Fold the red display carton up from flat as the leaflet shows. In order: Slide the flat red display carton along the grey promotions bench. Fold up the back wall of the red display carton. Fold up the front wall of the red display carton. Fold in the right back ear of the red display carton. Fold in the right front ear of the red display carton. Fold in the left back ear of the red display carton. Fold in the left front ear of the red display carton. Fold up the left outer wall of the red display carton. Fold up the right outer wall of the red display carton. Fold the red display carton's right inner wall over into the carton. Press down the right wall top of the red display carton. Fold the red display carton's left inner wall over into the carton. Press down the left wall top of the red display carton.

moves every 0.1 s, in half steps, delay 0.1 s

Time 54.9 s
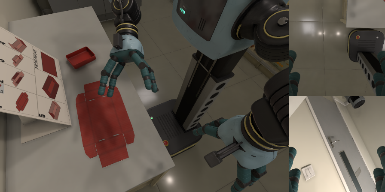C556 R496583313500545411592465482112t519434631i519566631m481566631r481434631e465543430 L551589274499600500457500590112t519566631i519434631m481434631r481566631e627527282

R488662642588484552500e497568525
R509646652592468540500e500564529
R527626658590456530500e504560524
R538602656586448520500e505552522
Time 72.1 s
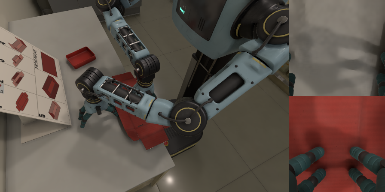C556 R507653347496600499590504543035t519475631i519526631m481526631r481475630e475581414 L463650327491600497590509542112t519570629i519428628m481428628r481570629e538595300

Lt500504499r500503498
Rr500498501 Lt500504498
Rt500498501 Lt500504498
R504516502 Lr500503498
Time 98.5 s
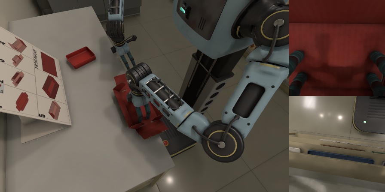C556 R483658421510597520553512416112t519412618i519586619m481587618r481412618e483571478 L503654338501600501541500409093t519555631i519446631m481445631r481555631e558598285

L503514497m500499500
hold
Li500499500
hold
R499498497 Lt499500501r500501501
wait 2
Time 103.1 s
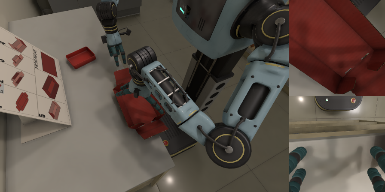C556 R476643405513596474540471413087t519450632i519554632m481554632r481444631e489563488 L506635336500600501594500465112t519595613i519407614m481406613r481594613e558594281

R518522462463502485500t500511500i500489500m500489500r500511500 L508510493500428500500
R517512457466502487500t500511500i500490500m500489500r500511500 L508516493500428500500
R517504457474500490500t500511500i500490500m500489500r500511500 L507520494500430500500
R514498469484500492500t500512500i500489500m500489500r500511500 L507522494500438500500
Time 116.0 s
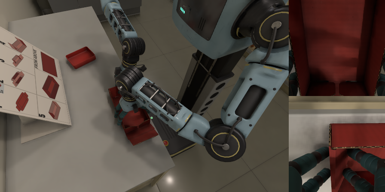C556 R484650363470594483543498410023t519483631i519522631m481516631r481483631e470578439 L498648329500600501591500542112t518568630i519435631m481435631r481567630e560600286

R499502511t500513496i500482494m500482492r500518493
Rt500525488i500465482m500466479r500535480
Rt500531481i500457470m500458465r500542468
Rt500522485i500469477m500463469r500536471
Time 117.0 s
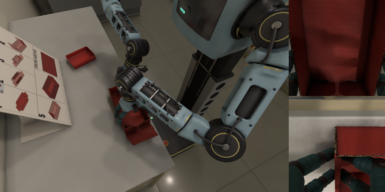C556 R484651364467593485543500410000t519493627i519508627m481508629r481492628e470578439 L498648329500600501591500542112t518568630i519435631m481435631r481567630e560600286

Rt500507498i500488495m500482490r500517491 L464436507493498515500t500503498i500498499m500498499r500503498
Rt500504498i500491496m500486492r500514493 L426430517488500525500t500499501i500499500m500499500r500500501
R503500503499500502500t500503499i500494498m500489494r500512495 L389446526486500531500t500501500i500501501m500502501r500496502
Rt500503499i500496498m500490495r500510495 L368466538487500527500t500496502i500507503m500508503r500491504
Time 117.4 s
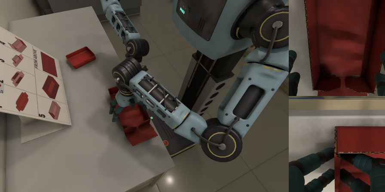C556 R484650364467593485542500409002t519491628i519509627m481508629r481491629e470578439 L489638330491600497590510542112t518568630i519434631m481434631r481567630e552598289

Rt500502499i500498499m500491496r500508496 L370484561491500520500t500499500i500501500m500501500r500499500
Ri500499499m500492496 L389494583t500498501i500498499m500498499r500502499
Rt500501500m500493497r500507497 L421500589
Ri500499500 L451504577e450484565
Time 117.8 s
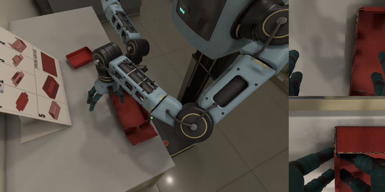C556 R484651364466593485542500409003t519491628i519510627m481509629r481491629e470579439 L469635338481598492589520541112t518566631i519436632m481436632r481564632e539595299

Rm500493497r500506497 L477504549e473490536
Ri500499500m500494497 Lr500501500
Rt500500499r500506498
L502500501
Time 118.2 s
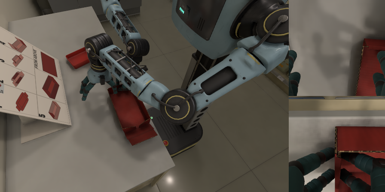C556 R484651364466593485542500409004t519491629i519511628m481509629r481491629e470579439 L463636348480598492589521541112t518566631i519434631m481434631r481566631e533593307

hold
Rt500500501i500499500m500495498r500506498 L502502501
L501506503
L501514503
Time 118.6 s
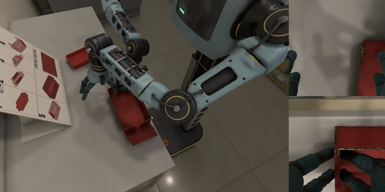C556 R484651364466593485542500409005t519490629i519511628m481509629r481491629e470579439 L463636348480598492589522541112t518566631i519434631m481434631r481566631e533593307

Rt500501500r500505498 L503518503
Rt500501499 L503518503
L502518501
Rm500494497 L502522501
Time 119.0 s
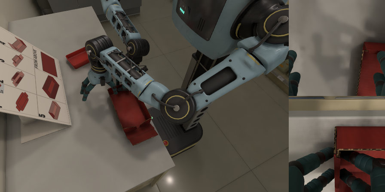C556 R484651364466593485542500409005t519490629i519511628m481509629r481490629e470579439 L462638349481598493589521541112t518566631i519434631m481434631r481566631e533594308

L503526499
Rm500496498r500504498 L503526499
R501498498i500499500m500499500r500502500 Lt501501500
Rt500499500i500501500m500501500r500499500 L504524500
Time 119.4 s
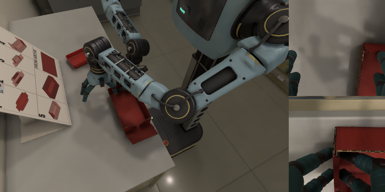C556 R484651364466593485542500409005t519490629i519511628m481509629r481490629e470579439 L462639349483598495589518542112t518566631i519434631m481434631r481566631e533594309

Rt500497500i500503500m500503500r500498500
R500498500
Ri500501500 L504522500t501501500
Ri500499500
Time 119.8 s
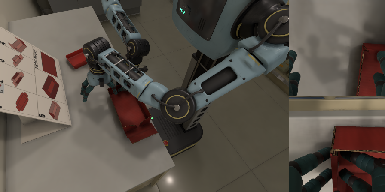C556 R484651364466593485542500409010t519487629i519513628m481512629r481487630e470579439 L462639349483598496589517542112t519566631i519434631m481434631r481566631e533594309

hold
hold
hold
Rr500501499
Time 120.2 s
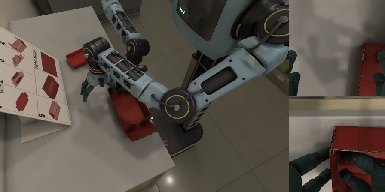C556 R484651364466593485542500409009t519487629i519512628m481512629r481487630e470579439 L462639349483598496589517542112t519566631i519434631m481434631r481566631e533594309

hold
Lt500501499
hold
Rr500502499 Lt499501500
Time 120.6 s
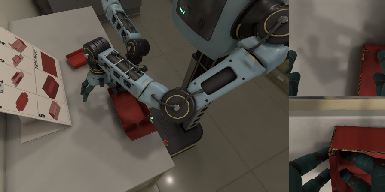C556 R484651364466593485542500409009t519487629i519512628m481512629r481486629e470579439 L462640349483598496589517542112t520566631i519434631m481434631r481566631e533594309

hold
Rt500496501i500504501m500506501r500497500 L505516498t499497500i500504500m500504500r500496500
Rt500494502i500506502m500507502r500494501 L504500500t499491503i500512504m500512504r500488504
R502496501i500507502m500507501r500493501 L507478494490502507500t499481504i500527505m500528505r500472505
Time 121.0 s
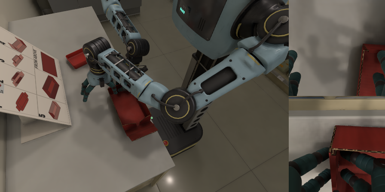C556 R484651364466593484542500409015t519484630i519514629m481516630r481484629e470579439 L463639349483598496589517542110t519565631i519438632m481438632r481562632e533594309

R512474508t500496501i500506502m500505501r500495501 L525454470494514499500t500468504i500544502m500544502r500455502
R519448511503502497500r500497501 L551440442498528490500t500462500i500554493m500554493r500446493
R514432504512500484500t500498500e487464499 L580452418499546482500t500470495i500545487m500544487r500456487
R502430492521494468500e484454491 L595474407501558478500t500516496i500498497m500498497r500502497
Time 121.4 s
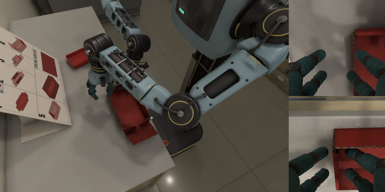C556 R486644366469594486542501409024t519480631i519520631m481520631r481479631e469576440 L469631341486599496595514529017t519524633i519491631m481491631r481509631e537593300

R496448480526474463500i500501500e486456483 L598490411501568478500t500514498i500488500m500488500r500512500
R496470474524452467500t500494500i500507500m500507500r500494500 L594496420500572480500t500500499r500513502
R498486475518438475500t500491500i500510500m500510500r500491500 L588496433499574484500t500490499
R500490476513432482500 L585496440499576488500t500488499
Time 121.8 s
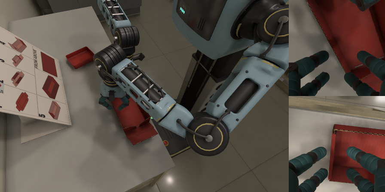C556 R485637362489599496562504422035t519474631i519525631m481525631r481475631e467570436 L486630327496600500599504487035t519531631i519480631m481480631r481520631e549591285

R504494478510430487500 L580496442501576489500i500509497m500509497r500491497
R504496478509428491500m500502500 L574498439503576493500t500482495i500528488m500528488r500472488
R504498478506428492500 L564498442506576496500t500496501i500498501m500498501r500502501
R502498477506428492500 L554500445509576500500t500496500i500499501m500499501r500501501
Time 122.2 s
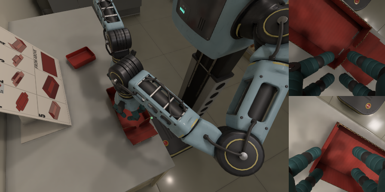C556 R486636358498600499590502456043t519470631i519530631m481530631r481470631e467568432 L498630317499600502583502445006t519517629i519495626m481493626r481507627e561587274

R503500475504426495500 L548500449511576505500t500504502i500484505m500486504r500514504
R505502476503426497500 L546504444516574509500m500491502r500509502
R505506474501426498500 L554508426523560517500m500493502
R507508475498428499500e503494469 L561514407535544525500
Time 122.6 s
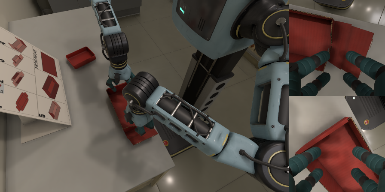C556 R486637354500600502600500499044t519470631i519530631m481530631r481470631e467567426 L506630307497599512551512415024t519521631i519480631m481480630r481520631e577580267

R505516474497428501500e504496473 L559532400548526529500
R507526475497432501500e506504472 L549550408556512530500
R507554481497450501500e511520472 L527574437554502527500
R503578488 L504586471545498523500
